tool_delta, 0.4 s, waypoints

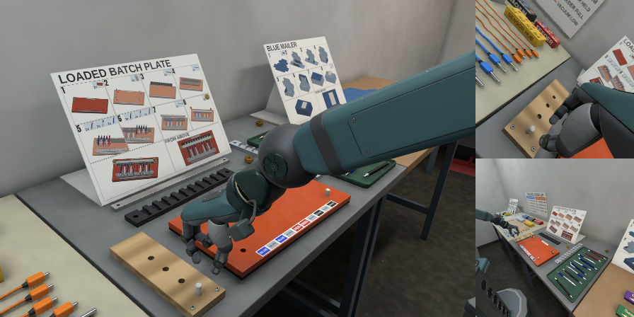R -31 391 460, 0 100 0, -82 0 58, 11, tips 15 29 124, 15 65 125, 6 43 74. Base. Camera 460, 2 42 91, 100 -5 0

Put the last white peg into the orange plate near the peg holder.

R516500534500500496499t500500500i500499500m500500500 B500500500
